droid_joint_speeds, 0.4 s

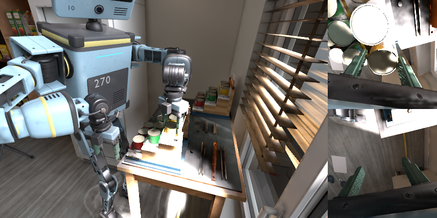R joints 83 63 -89 136 73 -85 -30, 298 -247 108, 0 1 -100, 97 25 0, 77. L joints 101 -2 -89 68 89 -90 145, 484 -67 195, 0 -1 -100, 97 -26 1, 61. Torso joints 502. Base. Camera 720 -542 551, -44 77 -46, 86 51 2

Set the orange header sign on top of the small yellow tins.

[0.00, -0.01, 0.00, 0.00, 0.00, 0.00, 0.00, 0.30, 0.12, 0.12, 0.12, 0.14, 0.08, -0.16, 0.02, 0.45, 0.000, 0.000, 0.000, 0.000]
